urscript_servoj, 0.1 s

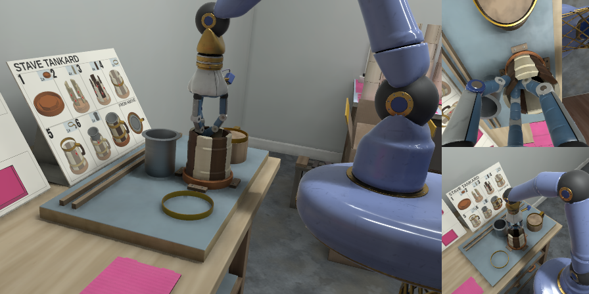R joints 18 21 18 113 -10 48 -129, 470 -25 936, -1 -2 -100, -70 71 -1, 4, tips 0 -18 146, 5 3 145, -5 3 145. Torso joints 518. Base. Camera 179 833 1220, 26 -91 -33, -95 -31 9
servoj([0.3189, 0.3686, 0.3189, 1.9672, -0.1762, 0.8361, -2.2474])
rq_move(248)
set_thumb([0.000, -0.018, 0.146])
set_index([0.005, 0.003, 0.145])
set_middle([-0.005, 0.003, 0.145])
set_torso([0.518])
set_base([0.000, 0.000, 0.0000])

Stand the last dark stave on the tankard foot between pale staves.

servoj([0.3182, 0.3692, 0.3189, 1.9671, -0.1762, 0.8352, -2.2466])
rq_move(240)
set_thumb([0.000, -0.001, 0.137])
set_index([-0.015, -0.009, 0.130])
set_middle([0.015, -0.009, 0.129])
